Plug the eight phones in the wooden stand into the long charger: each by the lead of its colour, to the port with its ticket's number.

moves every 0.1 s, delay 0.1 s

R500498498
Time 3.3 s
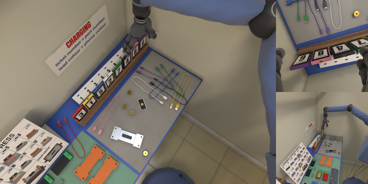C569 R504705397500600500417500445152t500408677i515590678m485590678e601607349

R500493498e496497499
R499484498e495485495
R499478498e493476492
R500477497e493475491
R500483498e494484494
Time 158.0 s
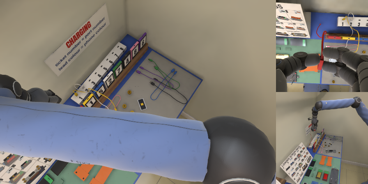C569 R422662289492599506559500580002t500485659i515510660m485510661e542573255

R545525474497500496500
R546529473497500496500
R546532473497500496500
R545533474496500497500e528519534
R544537475495500500500e533528541
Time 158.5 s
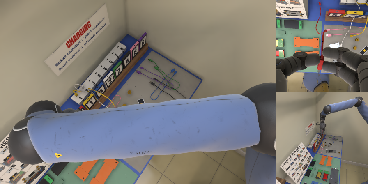C569 R446678275497600502559500581002t500485659i515510660m485510661e562577271

R542540478495500502500e536533542
R538540482494500504500e537522530
R535540483494500506500e539506516
R535538483494500507500e540496506
R535538484493500507500e538495503
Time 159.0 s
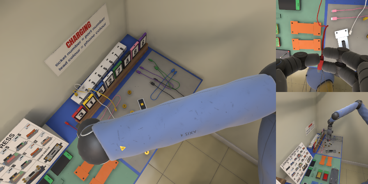C569 R466700265490599493559512580002t500485659i515510660m485510661e584583283

R534540486493500508500e537503508
R532541489492501510500e539518518
R529541490492501511500
R525538492492501511500
R521538492492502511500
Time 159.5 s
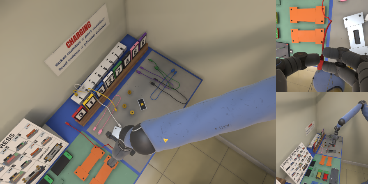C569 R481722258473594481556531577002t500485659i515510660m485510661e605593292

R521539492492503511500
R521538492492503511500
R521537492492502511500
R519535494493502510500
R517531495495502508500
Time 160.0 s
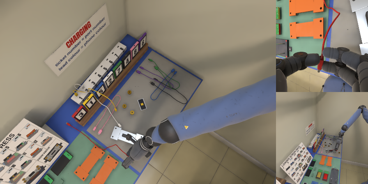C569 R491743253455583469550553568002t500485659i515510660m485510661e619608300

R515526495497501505500
R512521496
R511517496
R510513496
R508509496
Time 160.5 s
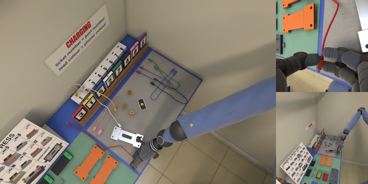C569 R498756251449579466548559565002t500485659i515510660m485510661e620613302

R505505496
R503502497
hold
R501499499
hold
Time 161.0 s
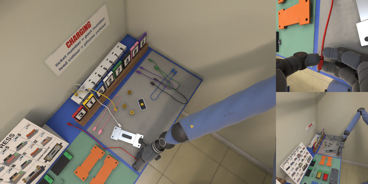C569 R500759250449579466548559565002t500485659i515510660m485510661e619614303

hold
hold
hold
R500498500
hold
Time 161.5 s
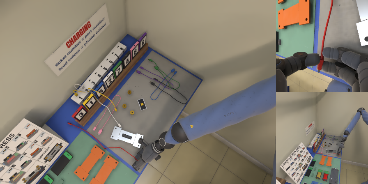C569 R500759250449579466548559565002t500485659i515510660m485510661e619614303

hold
hold
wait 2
R500498499t500505497i500496498m500496497
Rt500498499i500504500m500504499
Rt500489502i500511500m500514500
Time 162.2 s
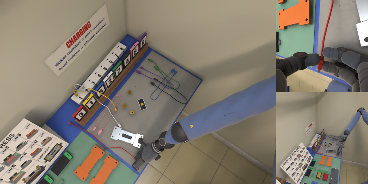C569 R499758250449579466548559565002t500485658i515510660m485510660e619614303

R501497499502500498500t500486501i500511499m500513499
R501495499505500495500t500488501i500514500m500513500
R500493499507500491500t500494499m500511500
R501492498511500486500m500506500
R503490497514499482500m500502500
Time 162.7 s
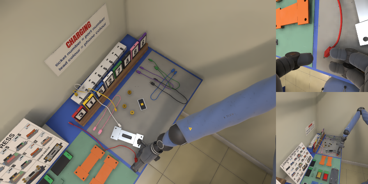C569 R500757250457586472553549569033t500471659i515526660m485527660e613610301

R505488495515497480500
R508488493515496480500e451500499
R509489492514495481500e453519507
R509490494511495483500e458524508
R507492495508496486500e463516505
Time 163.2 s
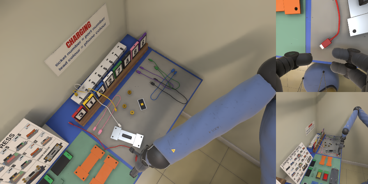C569 R504752248490599495558510581035t500470659i515528660m485528660e591612302

R505495496
R502498497502499497500
hold
hold
R498499500500509499500t500505500i500497500m500497500
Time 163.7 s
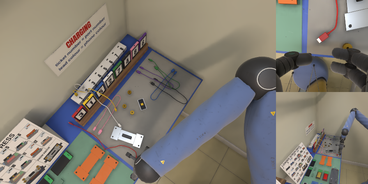C569 R506751248500600500556500583035t500470659i515528660m485528660e585614302

R495499500500520499500t500506500i500495500m500496500
R492499501500532500500i500495500m500496500
R490499503500541500500t500503500i500495500m500496500
R491499503500537500500t500502500m500496500
R493498501501526500500t500497500i500499500m500500501
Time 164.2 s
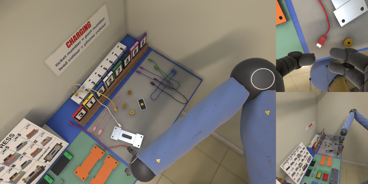C569 R502751249500600499590500544023t500477659i515522660m485523660e582618304

R497498500501513501500t500500499i500498499m500499500
R500499499t500502500i500499500m500498500
R501499499500500500500t500502500m500499500
Rt500503499i500498499m500497499
R501498499500500500500t500501500i500499500m500499500
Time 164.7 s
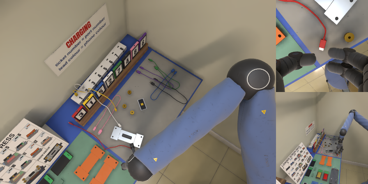C569 R500751249500600500596500528021t500478658i515520660m485521660e582619304

R501499499t500502499i500498499m500498499
R501502501t500500501i500501501m500500501
R500507504500501499500
R499513508501501498500
R497518510501501498500
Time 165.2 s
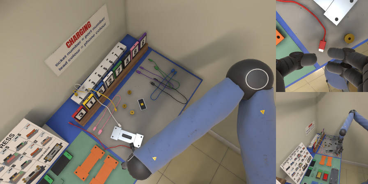C569 R500753251501600500596499527019t500478659i515520660m485520660e580622305

R497520510501501498500
R498519508
R500516504
R501512501501500500500
R501508500
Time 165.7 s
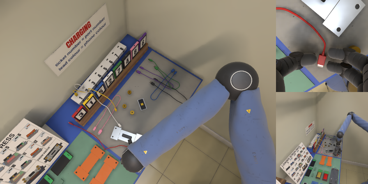C569 R499764255504600501596496526019t500478659i515520660m485520660e576629307

R501504500500500500500
hold
hold
Rt500503501i500496500m500495500
Rt500504501i500495500
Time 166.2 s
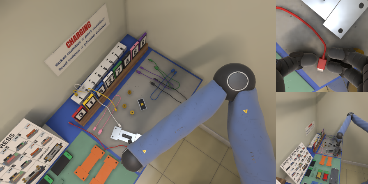C569 R498766255504600501596496527019t500479658i515520660m485520660e576629307

Ri500495500m500494500
R502500499t500503501i500495500m500494500
Rt500498500i500495500m500500499
Ri500495500
Ri500494499m500501499
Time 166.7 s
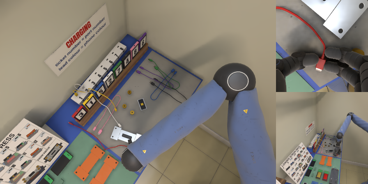C569 R499766255504600501596496526010t500482658i515513661m485515661e576629307

Ri500494500
Ri500495500
Ri500495500
Ri500494500
hold
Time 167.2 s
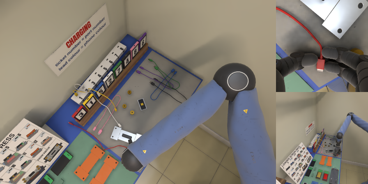C569 R499766256504600501596496526009t500480658i515508661m485516660e576629307

Rt500503500i500499499m500498500
Rt500505499i500498498m500496499
Rt500506498i500497497m500496498
R501497499
R501493499i500496498
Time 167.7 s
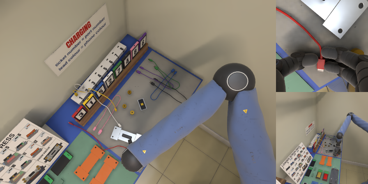C569 R499766255504600501596496526007t500482658i515507660m485515660e576629307

R501490499
R501488499
R501486499
R501484499
R500481499
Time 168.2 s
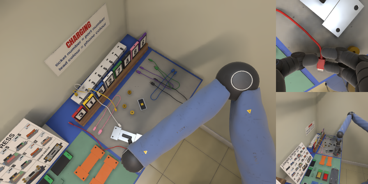C569 R499760255504600501596496526007t500482658i515507660m485515660e577625306

R500480499
R501487499
hold
hold
hold
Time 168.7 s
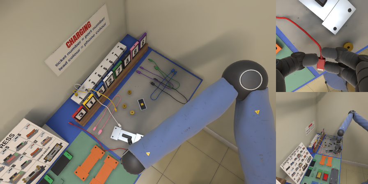C569 R499755255504600501596496526007t500482658i515507660m485515660e579622305

R499493499t500506498i500495497m500495498
R498486499500498500500t500507497i500494497m500494498
R495477498500497501500t500508497i500493497
R492469498500495502500m500494497
R489460498499494502500i500493496m500493497
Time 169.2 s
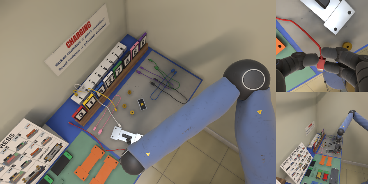C569 R497748255503600501595496529006t500483658i515507661m485515660e581617303

R487454497499493502500t500506497i500494497m500495498
R485450499500492502500t500504499i500496498m500496499
R484448500500491502500e504473487
R482447501500490501500t500504498i500496498
R482448502501490501500t500505497i500496498m500496499
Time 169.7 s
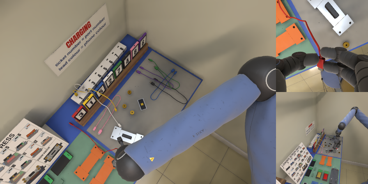C569 R488723255499600501590500543004t500483659i515505660m485513660e584603297

R481448503501491502500t500506497i500496498
R481448504501490502500i500495498
R480447504501490501500t500507496m500495498
R480447504501490501500
R481447504502490502500t500508496i500494497m500494498
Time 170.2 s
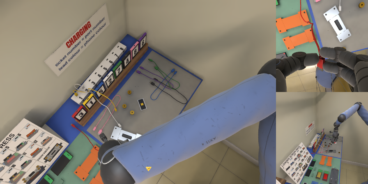C569 R477695257497600502580501559003t500483660i515504660m485513660e583586286

R483449504502491502500
R485451504502492502500t500510494i500493496m500493497
R487454503502492501500
R489457503502493502500
R491458503502493502500
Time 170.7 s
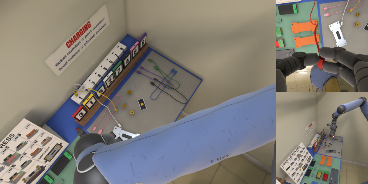C569 R468670260494600505569501572003t500483660i515504660m485512660e583572273

R493460504502494502500
R493461504502494502500
R494467503502495501500
R496472501502496501500
R497480500502497501500
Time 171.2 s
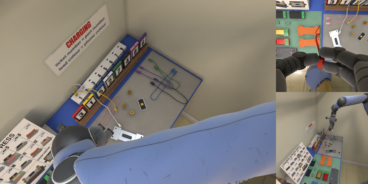C569 R463650262490599507561500579002t500483660i515504660m485512660e584563263

R499487500501498501500
R500493500
hold
hold
hold
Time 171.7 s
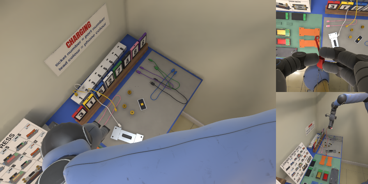C569 R462646263489599508559500580002t500483660i515504660m485512660e584562261

hold
hold
R503498499
hold
hold
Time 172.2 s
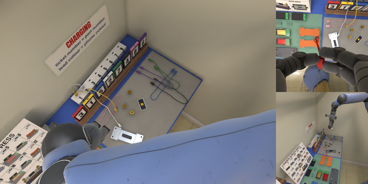C569 R463646263489599508559500580002t500483660i515504660m485512660e584562262

hold
hold
hold
hold
hold
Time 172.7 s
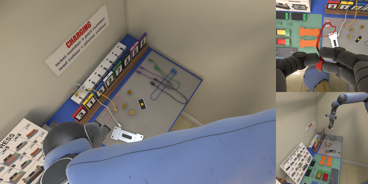C569 R463646263489599508559500580002t500483661i515503660m485512659e584562261

R502498499
hold
hold
hold
hold
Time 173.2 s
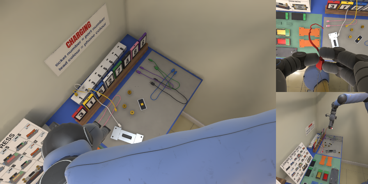C569 R463646263489599508559500580002t500483661i515503660m485512659e584562261

hold
hold
R498498501
R494498504
R487498507
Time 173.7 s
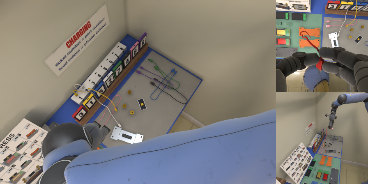C569 R462646263489599508559500580002t500483661i515503660m485512659e583562261

R481498510501500501500
R475498514
R470498517
R466497519501500501500
R465497520501500502500
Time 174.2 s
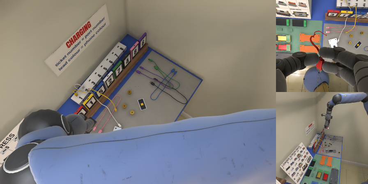C569 R448645271489599509559500580002t500483661i515503660m485512659e568561256

R464496521
R464496522501500502500
R465498520
R467499519
R470500519501500502500
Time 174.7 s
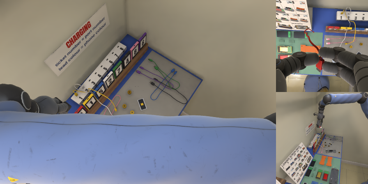C569 R428645283488599509559500580002t500483661i515503660m485512659e548565249

R473502518e466518496
R476503516e467519496
R478505514e468518495
R479505514e469518495
R480506513e469519495
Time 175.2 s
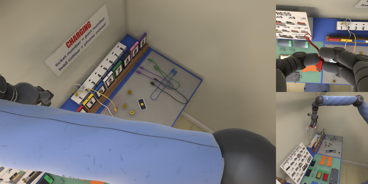C569 R413648292487599509559500580002t500483661i515503660m485512659e532572244

R481506512e469520494
R482505511501499501500e470521494
R485504510
R489503508
R493501506
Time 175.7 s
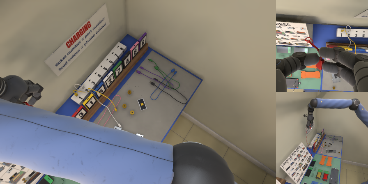C569 R403651299487599510559500581002t500483661i515503660m485512659e520579241

R496500503
hold
hold
hold
hold
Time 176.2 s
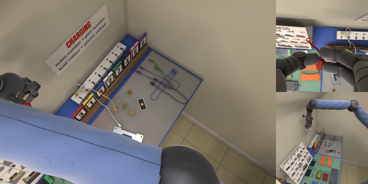C569 R401652301486599510559500581002t500483661i515503660m485512659e518581240

hold
hold
R502500499
R503503499
R505507498
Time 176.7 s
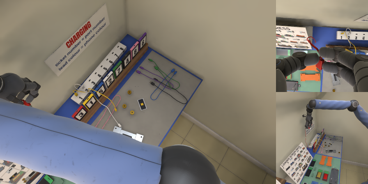C569 R401653301486599510559500581002t500483661i515503660m485512659e519581241

R508509496
R514510492499501499500
R521509487499500498500
R530509483498500497500
R537508480497500497500
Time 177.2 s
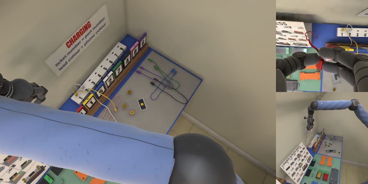C569 R408659297488599509559500581002t500483661i515503660m485512659e529577248

R541510478497500496500e527496521
R542513477497500496500
R542520476497500496500
R545526475497500496500
R546531474497500496500
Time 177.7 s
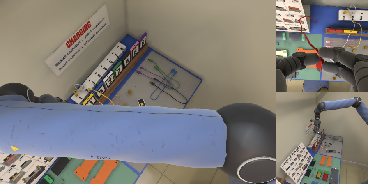C569 R429668285493600505559500581002t500483661i515503660m485512659e549574261

R547533474497500496500
R546535475497500496500
R544537475497500498500
R541540476497500500500e528530539
R539542479497500502500
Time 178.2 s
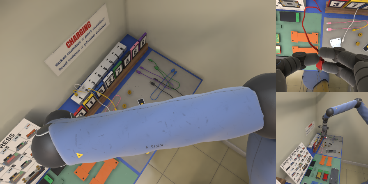C569 R453687272497600501559501581002t500483661i515503660m485512659e568583279

R538546480496500503500
R538548480496500504500e532537534
R536547482497500505500e531533528
R533545483497499505500
R530544485497498506500
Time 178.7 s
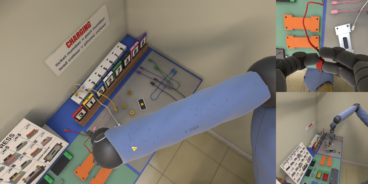C569 R472713261489599496558510581002t500483661i515503660m485512659e585602296

R526542488497498506500
R523541489497498506500
R520539490497497506500
R520538491497497506500
R520536491497497506500
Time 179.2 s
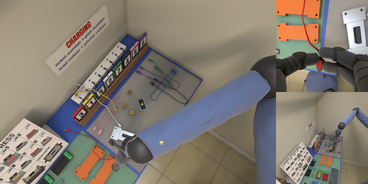C569 R484736255479597490553520582002t500483661i515503660m485512659e598615304

R518534492497497506500
R516531494498498504500
R514527495499499503500
R511523496
R510520496
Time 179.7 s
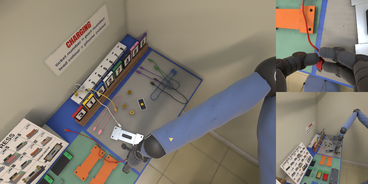C569 R492754252472595485548527583002t500483661i515503660m485512659e602619306

R509518497
R509514497
R508510496
R506506496
R504503497
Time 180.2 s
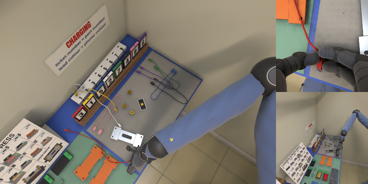C569 R496762250472595485548527583002t500483661i515503660m485512659e601621307

hold
R502499499
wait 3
Rt500510494
Rt500506496i500501499m500498499
Rt500498497i500513500m500506500
